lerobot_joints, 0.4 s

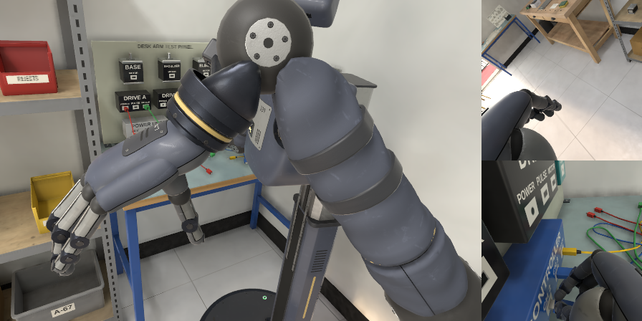R joints -5 28 44 90 -30 -97 133, 211 -748 77, 13 -66 -74, -98 -19 0, 0, tips 11 43 121, 16 58 124, 7 46 63, -10 43 55, -22 42 50. L joints 4 83 44 112 88 -102 17, 387 473 441, 0 0 -100, -100 0 0, 96, tips 15 12 123, 21 -106 124, 4 -106 125, -13 -107 122, -28 -104 102. Torso joints 755. Base. Camera 360 731 666, -24 -86 -46, -97 22 9
{"right_j1.pos": -5.5, "right_j2.pos": 28.0, "right_j3.pos": 43.8, "right_j4.pos": 89.7, "right_j5.pos": -29.5, "right_j6.pos": -97.2, "right_j7.pos": 133.4, "right_grip.pos": 0, "right_thumb_x.pos": 10.8, "right_thumb_y.pos": 43.1, "right_thumb_z.pos": 120.7, "right_index_x.pos": 16.4, "right_index_y.pos": 57.7, "right_index_z.pos": 124.5, "right_middle_x.pos": 6.7, "right_middle_y.pos": 45.5, "right_middle_z.pos": 62.6, "right_ring_x.pos": -10.4, "right_ring_y.pos": 43.1, "right_ring_z.pos": 55.3, "right_little_x.pos": -22.2, "right_little_y.pos": 41.8, "right_little_z.pos": 50.5, "left_j1.pos": 3.6, "left_j2.pos": 82.7, "left_j3.pos": 44.1, "left_j4.pos": 111.7, "left_j5.pos": 88.2, "left_j6.pos": -102.0, "left_j7.pos": 16.9, "left_grip.pos": 100, "left_thumb_x.pos": 15.0, "left_thumb_y.pos": 12.0, "left_thumb_z.pos": 123.1, "left_index_x.pos": 21.1, "left_index_y.pos": -105.6, "left_index_z.pos": 124.2, "left_middle_x.pos": 4.0, "left_middle_y.pos": -106.2, "left_middle_z.pos": 125.3, "left_ring_x.pos": -12.6, "left_ring_y.pos": -106.9, "left_ring_z.pos": 121.5, "left_little_x.pos": -28.1, "left_little_y.pos": -104.4, "left_little_z.pos": 102.2, "t1.pos": 754.5, "forward.pos": 0.0, "left.pos": 0.0, "turn_left.pos": 0.0}

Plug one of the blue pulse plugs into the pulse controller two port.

{"right_j1.pos": -2.4, "right_j2.pos": 29.7, "right_j3.pos": 43.5, "right_j4.pos": 84.3, "right_j5.pos": -29.7, "right_j6.pos": -96.5, "right_j7.pos": 134.4, "right_grip.pos": 0, "right_thumb_x.pos": 19.7, "right_thumb_y.pos": 69.8, "right_thumb_z.pos": 105.6, "right_index_x.pos": 23.2, "right_index_y.pos": 25.5, "right_index_z.pos": 105.4, "right_middle_x.pos": 6.6, "right_middle_y.pos": 45.6, "right_middle_z.pos": 62.6, "right_ring_x.pos": -10.5, "right_ring_y.pos": 43.2, "right_ring_z.pos": 54.9, "right_little_x.pos": -22.3, "right_little_y.pos": 41.7, "right_little_z.pos": 50.9, "left_j1.pos": 3.6, "left_j2.pos": 82.7, "left_j3.pos": 44.1, "left_j4.pos": 111.7, "left_j5.pos": 88.1, "left_j6.pos": -102.0, "left_j7.pos": 16.9, "left_grip.pos": 100, "left_thumb_x.pos": 15.0, "left_thumb_y.pos": 12.0, "left_thumb_z.pos": 123.1, "left_index_x.pos": 21.1, "left_index_y.pos": -105.6, "left_index_z.pos": 124.2, "left_middle_x.pos": 3.9, "left_middle_y.pos": -106.2, "left_middle_z.pos": 125.3, "left_ring_x.pos": -12.6, "left_ring_y.pos": -106.9, "left_ring_z.pos": 121.5, "left_little_x.pos": -28.2, "left_little_y.pos": -104.4, "left_little_z.pos": 102.2, "t1.pos": 754.3, "forward.pos": 0.0, "left.pos": 0.0, "turn_left.pos": 0.0}
